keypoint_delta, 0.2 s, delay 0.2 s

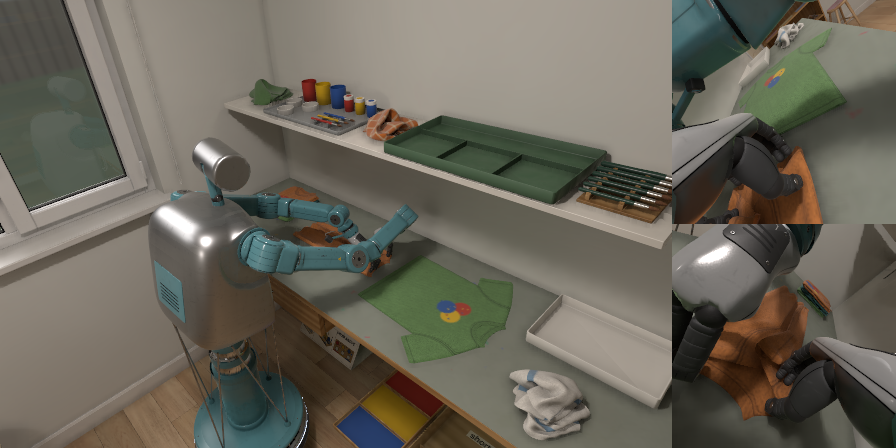R 95 1049 1471, 0 100 0, -65 0 76, 32, tips 15 23 125, 21 70 126, 4 71 125. L 18 1050 1380, 0 100 0, -88 0 48, 31, tips 15 -24 124, 21 -70 125, 4 -70 125. Base. Camera 1875, -5 52 85, 100 9 0

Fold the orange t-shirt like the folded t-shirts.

R500508500503500497497500504t500499500m500500500 L500508500496500502504500498t500500500 B500500500
